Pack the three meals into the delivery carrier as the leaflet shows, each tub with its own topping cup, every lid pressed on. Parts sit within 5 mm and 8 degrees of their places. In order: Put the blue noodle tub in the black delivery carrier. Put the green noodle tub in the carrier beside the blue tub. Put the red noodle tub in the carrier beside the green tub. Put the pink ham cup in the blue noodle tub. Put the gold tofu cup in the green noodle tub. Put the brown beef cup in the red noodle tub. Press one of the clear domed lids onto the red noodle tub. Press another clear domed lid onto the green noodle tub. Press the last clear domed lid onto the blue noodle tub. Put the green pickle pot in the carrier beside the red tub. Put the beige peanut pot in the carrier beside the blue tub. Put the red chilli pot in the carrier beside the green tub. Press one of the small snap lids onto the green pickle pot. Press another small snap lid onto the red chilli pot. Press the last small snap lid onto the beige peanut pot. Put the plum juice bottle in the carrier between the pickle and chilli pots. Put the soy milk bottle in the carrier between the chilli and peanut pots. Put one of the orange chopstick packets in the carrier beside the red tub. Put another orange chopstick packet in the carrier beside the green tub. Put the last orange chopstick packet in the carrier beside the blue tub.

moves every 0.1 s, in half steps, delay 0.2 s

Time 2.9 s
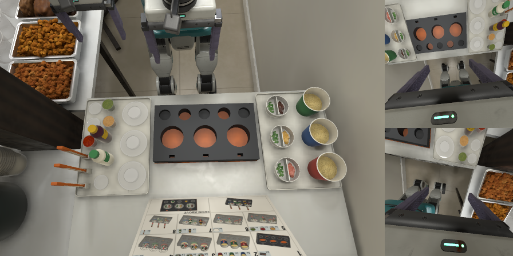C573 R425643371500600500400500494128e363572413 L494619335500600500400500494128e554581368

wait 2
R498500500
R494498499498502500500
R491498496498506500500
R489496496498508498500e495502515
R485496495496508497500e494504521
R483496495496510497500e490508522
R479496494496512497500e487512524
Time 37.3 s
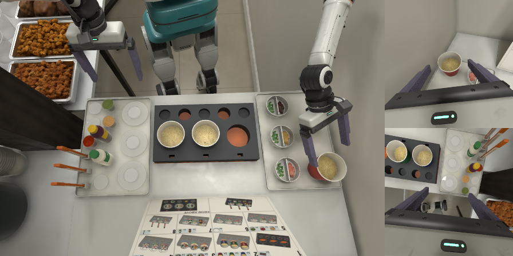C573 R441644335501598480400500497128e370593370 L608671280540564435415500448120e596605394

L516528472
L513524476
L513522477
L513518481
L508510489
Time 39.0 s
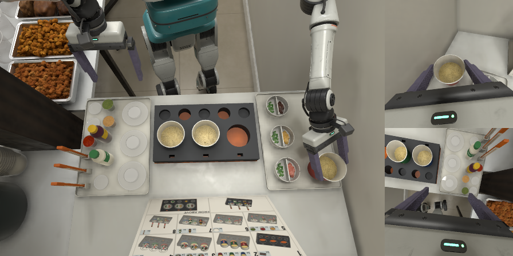C573 R441644335501598480400500497128e370593370 L614682269540564435415500448096e587617385

L481430510500496500500
L457426519500494500500
L432448527500494500500
L415478535500492500500
L406494538500490500500
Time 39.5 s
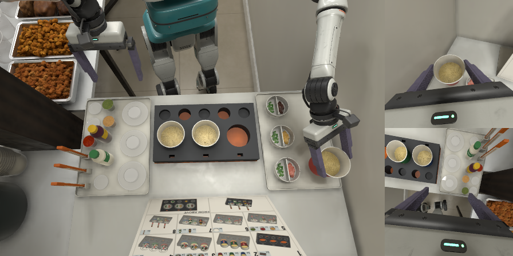C573 R441644335501598480400500497128e370593370 L608668272542564436416500446096e589609387

L404498538500490500500
L404502538500490500500e468476486
L404502540500490500500
L404500540500490500500
L404500540500490500500
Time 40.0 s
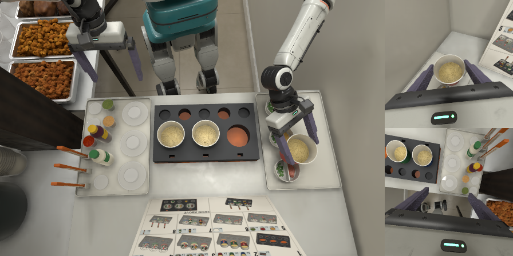C573 R441645335501598480400500497128e370593370 L582667282547564440421500438096e585600386

L404502540500490500500
L404502538500490500500
L404500538500490502500
L410500537500490500500
L430500529500492500500
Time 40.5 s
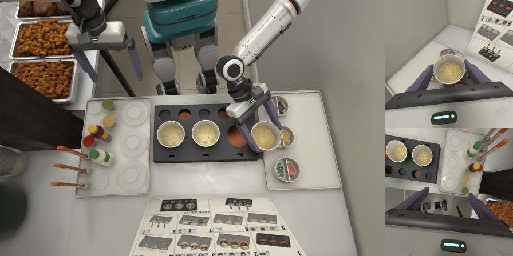C573 R441644335501598480400500497128e370593370 L556667293553564444427500431096e572597381

L451502520
L476502511500498500500
hold
L500498500
hold
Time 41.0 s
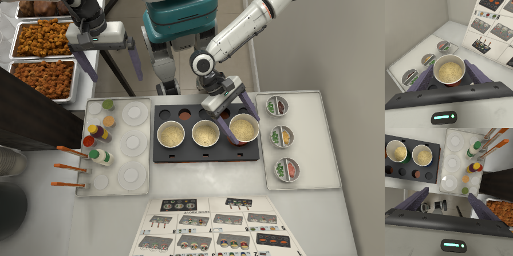C573 R441644335501598480400500497128e370593370 L542668299556564447431500427096e561598377

hold
L500512500
L500526498
L498540500
L500546500
L500544500
